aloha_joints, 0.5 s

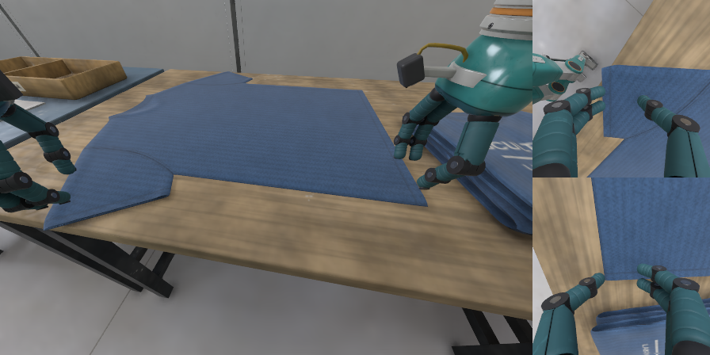R joints 81 45 -76 98 82 -82 58, 448 -100 55, 1 0 -100, 98 21 1, 44, tips 0 -32 145, 12 30 146, -12 30 146. L joints -36 129 10 139 -98 40 105, 231 353 54, 0 1 -100, 72 70 1, 44, tips 0 32 146, 12 -30 147, -12 -30 147. Torso joints 484. Base. Head 22 45. Camera 184 31 223, 66 27 -71, 37 -93 0
[-0.631, 2.249, 0.180, 2.430, -1.707, 0.704, 1.834, 0.35, 0.000, 0.032, 0.146, 0.012, -0.030, 0.147, -0.012, -0.030, 0.147, 1.413, 0.779, -1.321, 1.716, 1.429, -1.438, 1.013, 0.35, 0.000, -0.032, 0.145, 0.012, 0.030, 0.146, -0.012, 0.030, 0.146, 0.484, 0.000, 0.000, 0.000, 0.384, 0.785]

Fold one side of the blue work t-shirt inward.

[-0.639, 2.252, 0.183, 2.429, -1.711, 0.700, 1.837, 0.35, 0.000, 0.032, 0.146, 0.012, -0.030, 0.147, -0.012, -0.030, 0.147, 1.411, 0.777, -1.322, 1.714, 1.426, -1.436, 1.012, 0.36, 0.000, -0.032, 0.145, 0.012, 0.030, 0.146, -0.012, 0.030, 0.146, 0.484, 0.000, 0.000, 0.000, 0.385, 0.785]
